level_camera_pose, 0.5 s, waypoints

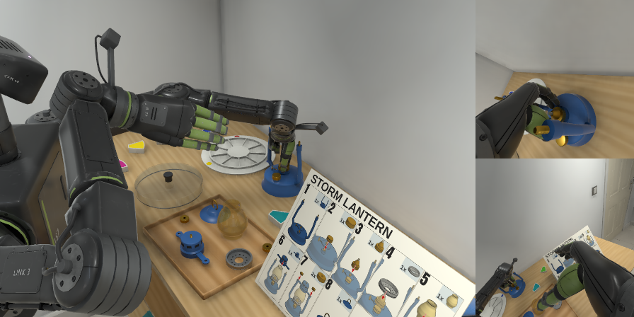R -90 418 806, 29 60 75, 94 -2 -35, 96, tips 15 -12 123, 21 106 124, 4 106 125, -13 107 122, -28 104 102. L 120 797 1250, -10 99 -5, -17 -7 -98, 36, tips 15 -21 124, 24 -72 125, 7 -72 125, -10 -41 62, -22 -40 56. Base. Camera 870, -1 53 85, 100 2 0
R477605452529560575594498465096t500500500i500500500m500500500r500500500l500500500 L530699562490599495483493402036t500500500i500500500m500500500r500500500l500500500 B500500500

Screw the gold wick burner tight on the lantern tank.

L530695562490599495483493402037t500501501r500500502l501500503
